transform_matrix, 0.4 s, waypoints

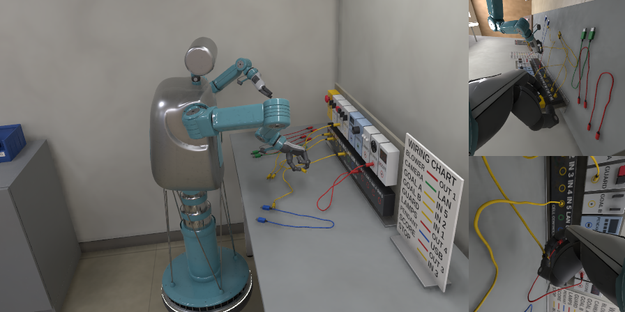R 474 -205 82, 22 -63 -74, 95 33 0, 1, tips 17 35 106, 22 57 108, 7 45 62. L 438 349 228, 68 1 -74, -1 100 0, 12, tips 17 -28 106, 17 -66 108, 6 -44 74. Base. Camera 142 -1714 921, 3 90 -44, 99 -8 -9
right matrix: -0.245 0.945 0.215 0.474 0.703 0.326 -0.632 -0.205 -0.668 -0.004 -0.745 0.082; gripper: 0.001; thumb: 0.017 0.035 0.106; index: 0.022 0.057 0.108; middle: 0.007 0.045 0.062
left matrix: -0.736 -0.013 0.676 0.438 -0.012 1.000 0.006 0.349 -0.676 -0.003 -0.737 0.228; gripper: 0.012; thumb: 0.017 -0.028 0.106; index: 0.017 -0.066 0.108; middle: 0.006 -0.044 0.074
base: 0.000 0.000 0.000

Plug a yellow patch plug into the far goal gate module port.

right matrix: -0.439 0.811 0.387 0.498 0.601 0.585 -0.544 -0.192 -0.668 -0.006 -0.744 0.126; gripper: 0.000; thumb: 0.019 0.050 0.097; index: 0.022 0.042 0.098; middle: 0.007 0.044 0.063
left matrix: -0.737 -0.013 0.676 0.438 -0.011 1.000 0.007 0.349 -0.676 -0.002 -0.737 0.228; index: 0.017 -0.066 0.107
